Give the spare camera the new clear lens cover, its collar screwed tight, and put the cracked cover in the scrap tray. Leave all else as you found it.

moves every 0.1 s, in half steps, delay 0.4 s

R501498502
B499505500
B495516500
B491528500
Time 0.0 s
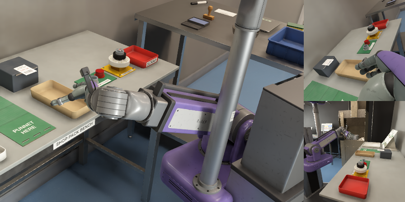C531 R456650488416546527535509593093t515490622i521603619m504605623r487605619l472601598e509637461

B489533500
B490532501
B493524501
hold
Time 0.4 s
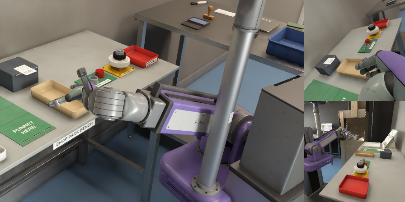C531 R452650482416546527535509593093t515490622i521603619m504605623r487605619l472602598e505637456

hold
hold
hold
hold
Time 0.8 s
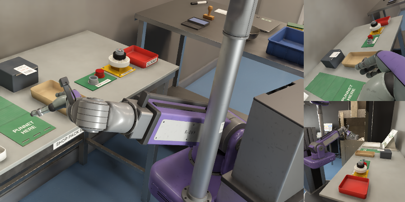C531 R446650473416546527535508593093t515490622i521603619m504605623r487605619l472601598e500637447

hold
hold
hold
Rr500498501
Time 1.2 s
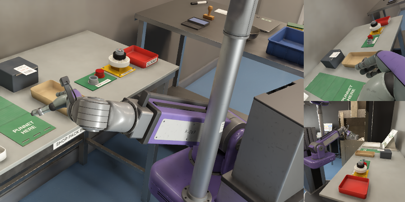C531 R447650473416546527535509593093t515490622i521603619m504605623r487605619l472601598e500637447

Ri501500500m501500500r500479503l500492504
Ri502500500m502500500r500454495l502470507
Rr503436471l507443493
Rr504450461l510442472
Ri501500500r504472464
Rl505485476
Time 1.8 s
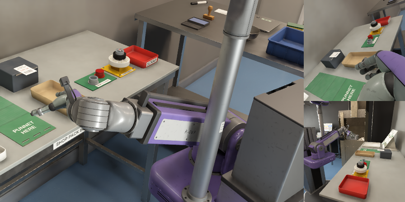C531 R447650473416546527535509593093t515490622i523603619m505605623r487573621l472583605e500637447

hold
R500498508r500499497l501499496
R499494536499504496500r500499498l501500498
R498490568498510494500
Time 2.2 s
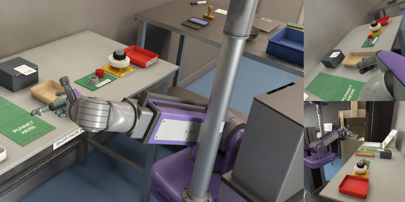C531 R447650473416546527535509593093t515490622i524603619m506605623r491532581l481533574e500637447

R497486597495516491500
R495484619495518489500
R498484628494520487500
R507486630494520487500
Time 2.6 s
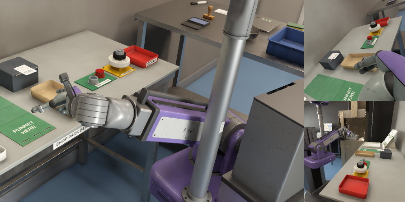C531 R446649481418548530538509592093t515490622i524603619m506605623r492531579l482532571e498635452

R512490632494520487500
R518496631496520487500
R524498631496522487500
R531500626493522485500
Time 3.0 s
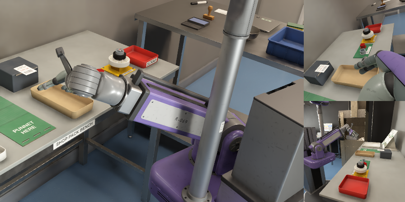C531 R447647508427557538551509585093t515490622i524603619m506605623r492531579l482532571e492629472

R537504627493520485500
R544508627493520485500
R547508624491520486500
R551506622490520487500
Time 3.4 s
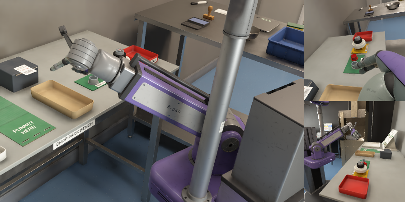C531 R452647535440566544564507577093t515490622i524603619m506605623r492531579l482532571e488626493

R553504622490520487500
R553502622489520485500
R551502622489520485500
R551504622487520485500
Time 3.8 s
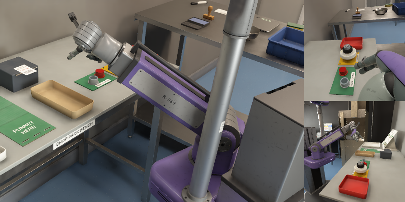C531 R462649562453575546574505567093t515490622i524603619m506605623r492531579l482532571e488624516

R549508623485518486500
R549512623483516486500
R547520624481514485500
R545526618481514485500
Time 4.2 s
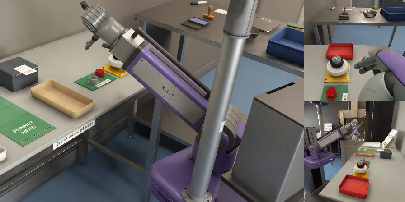C531 R475651592470585543584503554093t515490622i524603619m506605623r492531579l482532571e488621540

R539528599483510486500
R531524572486506490500
R518512538
R508504512499502498500
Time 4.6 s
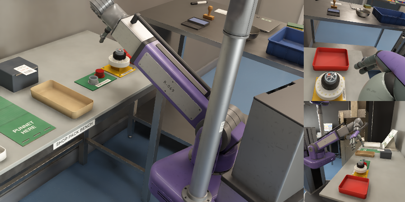C531 R485656617483593531590501544093t515490622i524603619m506605623r492531579l482532571e488621569

hold
hold
hold
hold
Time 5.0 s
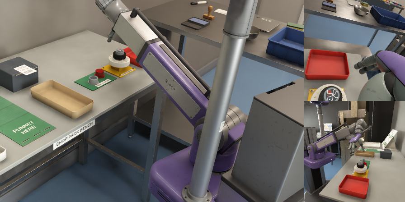C531 R489659624487595527590500543093t515490622i524603619m506605623r492531579l482532571e489622580

R502496499
hold
hold
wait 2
R503500501
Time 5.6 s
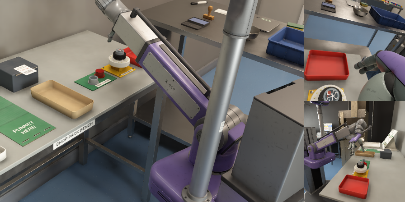C531 R489658624487595528591500542093t515490622i524603619m506605623r492531579l482532571e489622580

Re501500502
hold
Re501496497
R502500499e502498499
Re502496499
Re502496499
Re502496499
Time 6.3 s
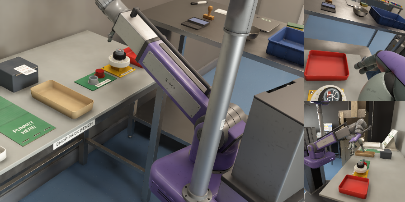C531 R489659624487595528591500542093t515490622i524603619m506605623r492531579l482532571e489622580

Re502496499
Re502494499
Re502492499
Re502494499
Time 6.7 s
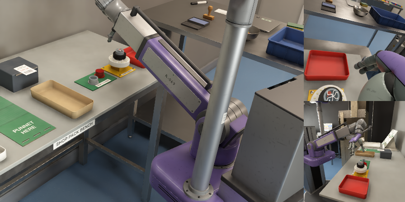C531 R489659624487595528591500542093t515490622i524603619m506605623r492531579l482532571e489621579

R502500499e502494499
Re502494499
Re502492499
Re502492499
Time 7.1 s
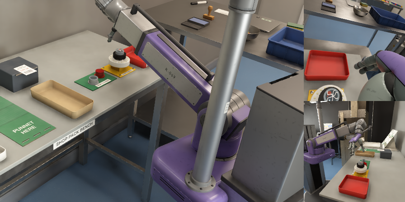C531 R489659624487595528591500542093t515490622i524603619m506605623r492531579l482532571e489620579

Re502492499
Re502492499
Re502492499
Re502492499
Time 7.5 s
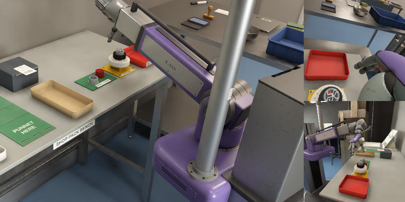C531 R489659624487595528591500542093t515490622i524603619m506605623r492531579l482532571e490618579

Re502492499
Re503494501
R502496499e502492499
Re502492499
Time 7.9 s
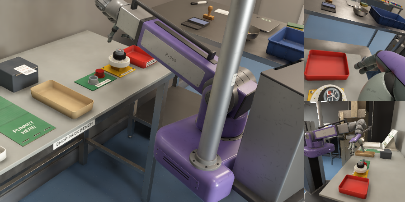C531 R489659624487595528591500542093t515490622i524603619m506605623r492531579l482532571e490617579

Re502492499
hold
Re502496499
Re503496501
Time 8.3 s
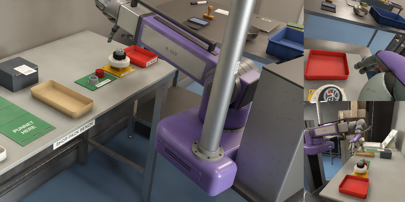C531 R489659624487595528591500542093t515490622i524603619m506605623r492531579l482532571e490615578

hold
Re503498501
hold
hold
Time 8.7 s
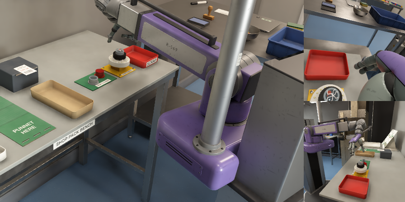C531 R489659624487595528591500542093t515490622i524603619m506605623r492531579l482532571e490614578

hold
R501502504496506499500t500501500m500499500
R499510511491512499500t500504500i500497501m500496500
R495518516487518498500t500508500i500494502m500492500
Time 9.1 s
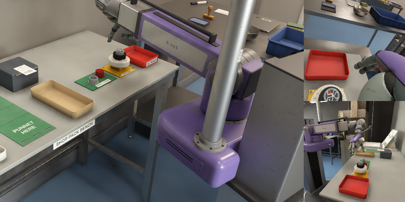C531 R489659624487595528591500542093t515490622i524603619m506605623r492531579l482532571e490614578

R494524521482522495500t500510500i500491503m500490500
R493528523479526494500t500511500i500492502m500489500
R493532523480528496500t500505500i500491502m500495500
R496532520480528496500t500504500i500496501m500495500
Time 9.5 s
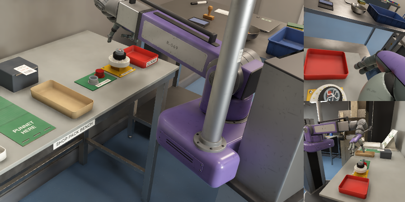C531 R488660625490597524593501537093t515493622i524602620m506603623r492531579l482532571e487615584

R497534518480526496500t500503500i500497501
R498540513482520497500t500507500i500494501m500496500r500500498l501500499
R500544506489514497500t500499500i500499500m500499500r500500499l501500500
R503538501t500499500i500501500
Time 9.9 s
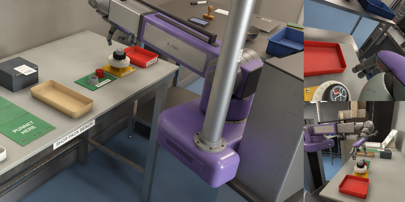C531 R487668630497600509599501515074t515503622i524591623m506592623r492531579l482532571e479619600

R502530499498502501500t500510499i499496500m500493499r500499498l501500499
R502514499t500501500i500501500m501500500r499500500l500501500
R502502499i500501500
R502498499500500500500r500500501l500500501
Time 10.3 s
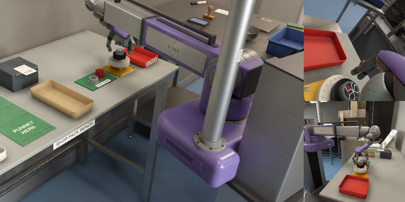C531 R486678631500600500600500503069t515505622i524588623m506589623r492531578l482532571e476627608

R502498499
Rt500501500m500498500
Rt500505500i500496500m500494500
Rt500509500i500492500m500491500
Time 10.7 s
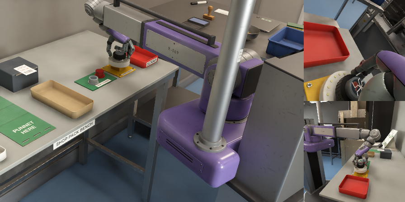C531 R486680631500600500600500503066t515508622i524589623m507588623r491531578l481533570e476629608

R503498501500498500500t500511500i500490500m500489500
Ri500489500m500489500
R502498499t500501500i500489500m500495500
R502498499500498500500t500501499i500497500m500496499r500500499
